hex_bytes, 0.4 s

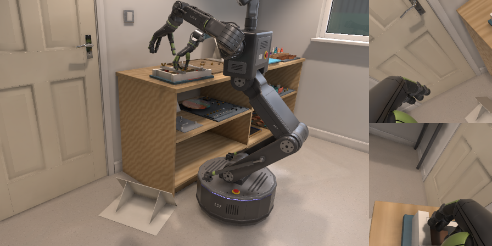R 5 339 1774, 4 99 -14, -96 0 -29, 36, tips 14 38 124, 21 89 125, 4 89 125, -12 56 121, -28 92 108. L -93 197 1436, 0 100 0, 83 0 -55, 96, tips 15 12 123, 21 -106 124, 4 -106 125, -13 -107 122, -28 -104 102. Base. Camera 1254, 1 37 93, 100 -3 0

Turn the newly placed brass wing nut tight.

800800800800800800C9B86A83B7DA800800800800800800800800800800800800800800800800800800000800800800800800800800800800800800800800800800800800800
